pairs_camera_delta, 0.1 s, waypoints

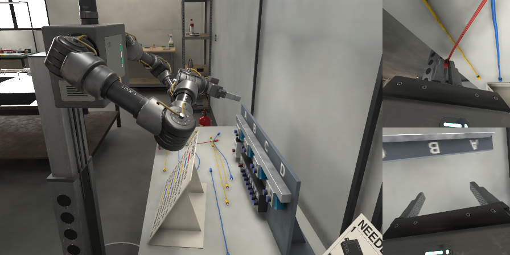R 156 -134 1160, 86 20 46, -38 -34 86, 110. L -170 108 1611, -37 93 -3, 71 26 -66, 12. Base. Camera 731, 0 -93 -37

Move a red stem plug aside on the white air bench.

R: position x=+0 y=-1 z=+0 rotation rx=-0.1 ry=+0.0 rz=-0.1 | L: position x=+11 y=+11 z=-28 rotation rx=+0.0 ry=-7.8 rz=-3.3 grip=-12
